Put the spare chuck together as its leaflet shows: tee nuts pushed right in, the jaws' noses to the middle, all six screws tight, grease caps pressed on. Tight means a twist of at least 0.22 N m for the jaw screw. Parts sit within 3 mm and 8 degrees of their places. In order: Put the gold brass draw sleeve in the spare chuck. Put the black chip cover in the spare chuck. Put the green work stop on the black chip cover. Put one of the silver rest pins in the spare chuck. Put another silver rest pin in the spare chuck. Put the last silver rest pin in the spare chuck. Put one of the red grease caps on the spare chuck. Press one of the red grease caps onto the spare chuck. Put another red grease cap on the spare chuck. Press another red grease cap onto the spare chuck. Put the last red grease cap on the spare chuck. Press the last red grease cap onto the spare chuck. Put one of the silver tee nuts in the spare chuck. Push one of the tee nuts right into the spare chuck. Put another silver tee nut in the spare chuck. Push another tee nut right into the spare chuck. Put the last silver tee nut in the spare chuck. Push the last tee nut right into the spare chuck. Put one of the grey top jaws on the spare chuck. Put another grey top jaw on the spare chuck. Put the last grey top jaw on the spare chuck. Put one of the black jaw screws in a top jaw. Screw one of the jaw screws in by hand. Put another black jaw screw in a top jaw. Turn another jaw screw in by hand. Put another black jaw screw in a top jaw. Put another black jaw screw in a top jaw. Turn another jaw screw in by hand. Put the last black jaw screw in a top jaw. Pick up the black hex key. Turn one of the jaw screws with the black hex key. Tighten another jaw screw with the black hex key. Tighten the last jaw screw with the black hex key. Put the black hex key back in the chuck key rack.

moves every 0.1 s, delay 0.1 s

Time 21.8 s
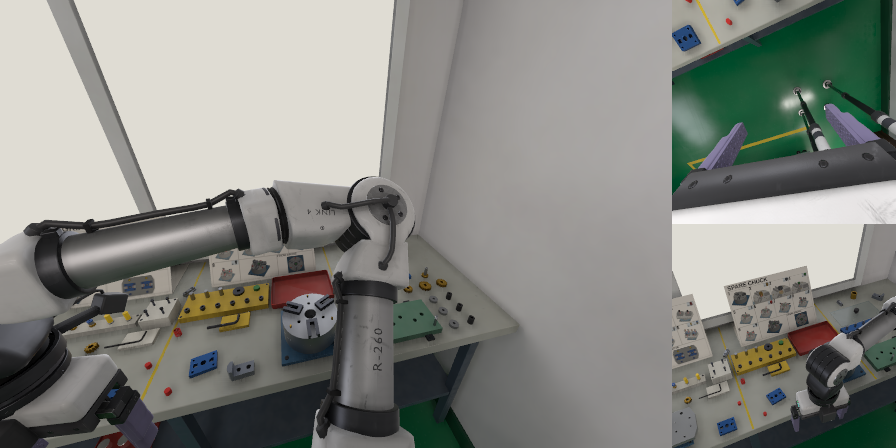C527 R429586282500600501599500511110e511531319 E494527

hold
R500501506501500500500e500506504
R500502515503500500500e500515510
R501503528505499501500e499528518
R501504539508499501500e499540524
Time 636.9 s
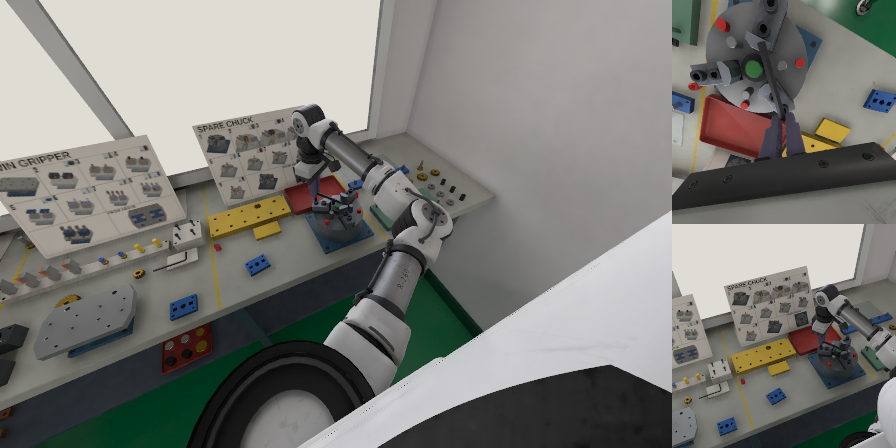C549 R484619390500600500454500411007e541583324 E474549

R500500500500478500500
R500500500500464500500
R500500500500455500500
R500500500500450500500
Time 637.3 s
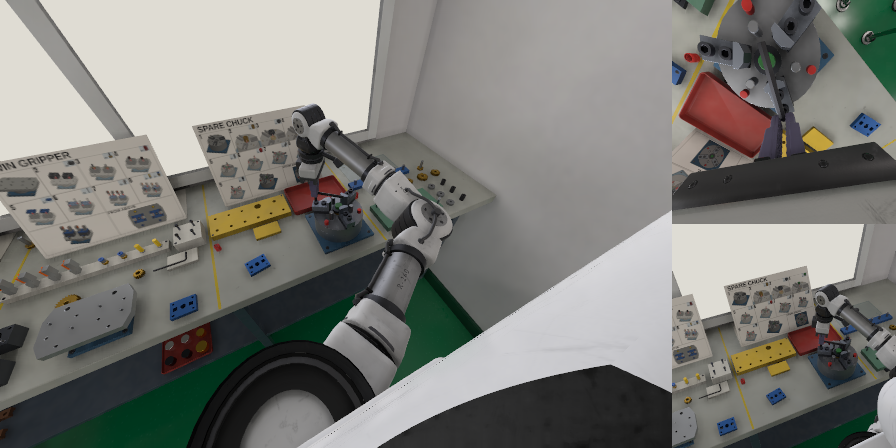C549 R484619390500600500499500400007e541583324 E474549

R500500500500449500500
R500500500500449500500
R500500500500449500500
R500499500500448500500
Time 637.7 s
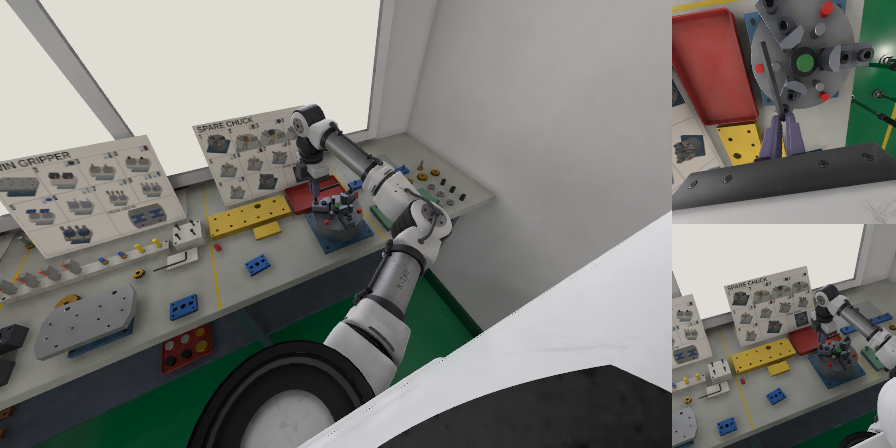C549 R484619391500600501567500426007e541583325 E474549

R500499500500448500500
R500500500500449500500
R500500500500449500500
R500500500500449500500
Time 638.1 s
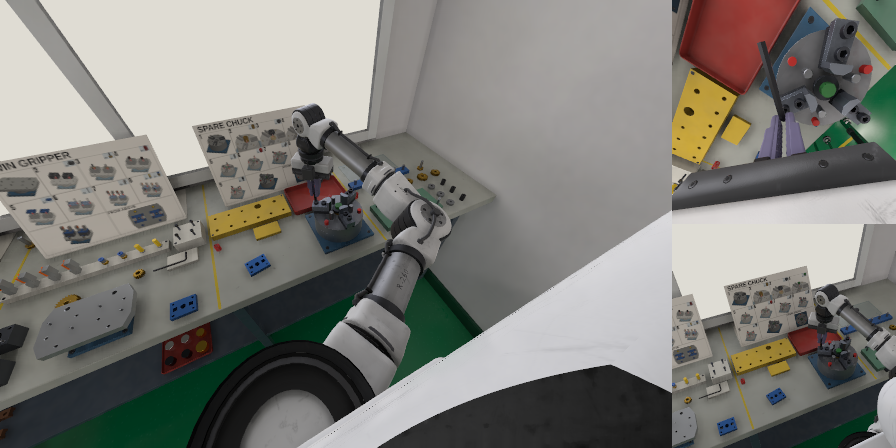C549 R483619391500600500600500492007e541583325 E474549

R500500500501449500500
R500500500501448500500
R501500500500448500500
R500500500500449500500
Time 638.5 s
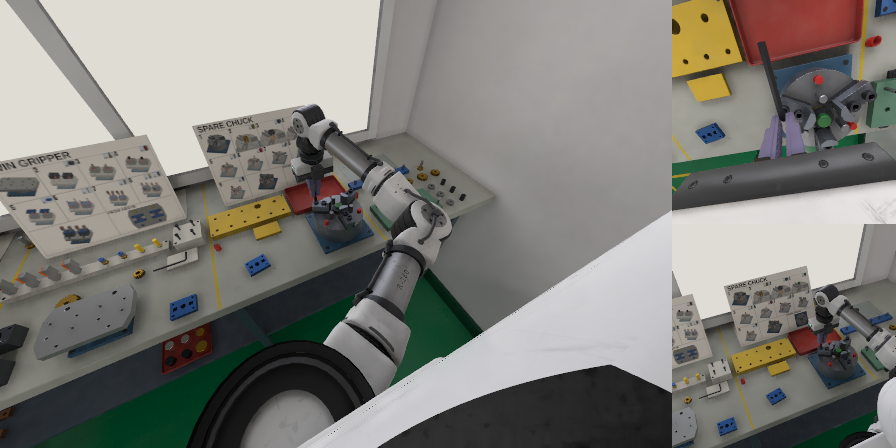C549 R483619391499600500579500562007e541584325 E474549

R500500500500449500500
R500500500500449500500
R500500500500449500500
R500500500500448500500
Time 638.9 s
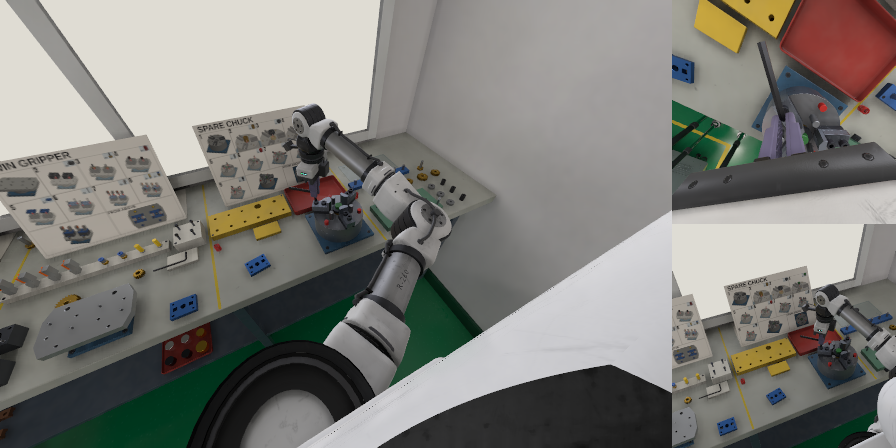C549 R483619390499600500516501599007e541584325 E474549

R500500500501448500500
R500499500501449500500
R500499500500449500500
R500500500500448500500
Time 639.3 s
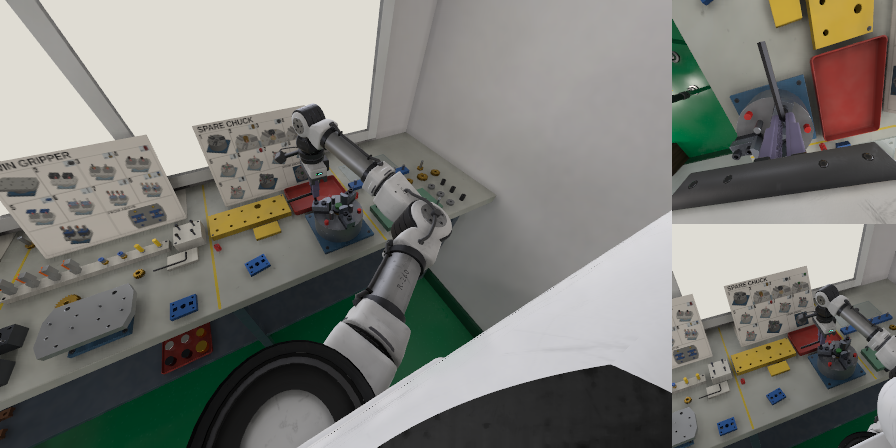C549 R483619390499600499445500583007e541583325 E474549

R500500500500448500500
R500500500500449500500
R500500500500451500500
R500500500500459500500
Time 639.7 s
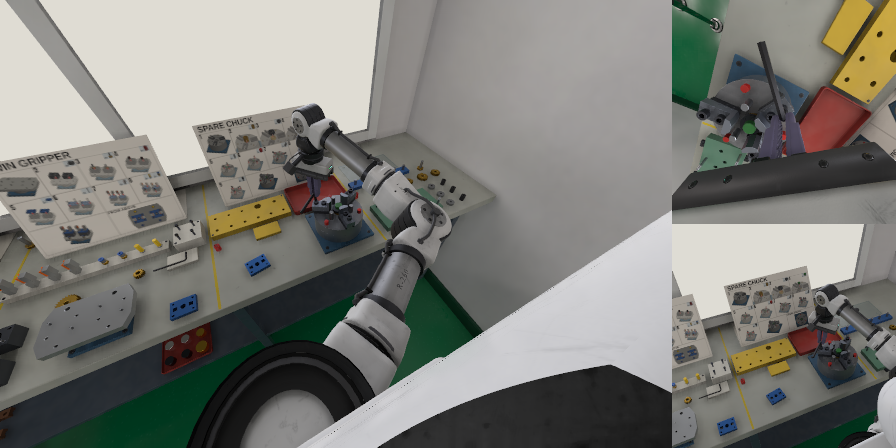C549 R483619389500600499403500524007e541583325 E474549

R500500500500470500500
R500500500500484500500
R500500500500494500500
hold
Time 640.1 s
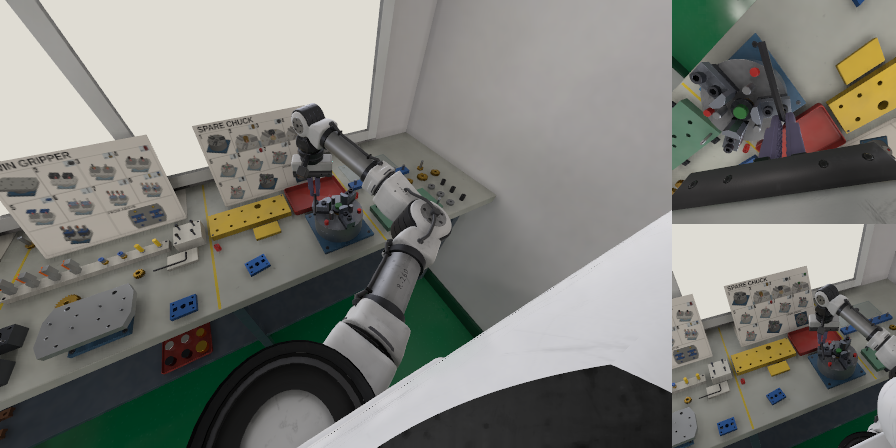C549 R483619389500600499400500496007e541583325 E474549

hold
R500501500500495500500
R501502501500491500500
R501503501500493500500
